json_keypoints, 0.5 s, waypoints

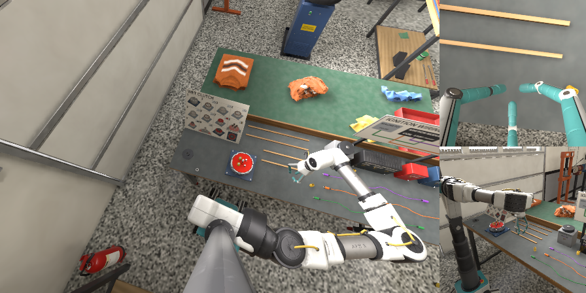R 415 -302 104, 0 0 -100, -26 -96 0, 26, tips 0 -19 200, 17 10 200, -18 10 200. Base. Camera 29 13 1115, 34 16 -93, 41 -91 -1
{"arm": {"points": [414.9, -302.1, 223.8, 421.1, -279.3, 103.9, 408.9, -324.2, 103.8], "thumb": [0.0, -19.4, 199.6], "index": [16.8, 9.6, 199.9], "middle": [-17.5, 9.7, 199.8]}, "base": [0.0, 0.0, 0.000]}

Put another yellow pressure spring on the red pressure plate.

{"arm": {"points": [427.5, -456.4, 183.7, 430.3, -433.4, 63.7, 424.3, -479.0, 63.7], "thumb": [0.0, -19.2, 199.6], "index": [16.5, 9.5, 199.5], "middle": [-17.4, 9.7, 199.9]}}
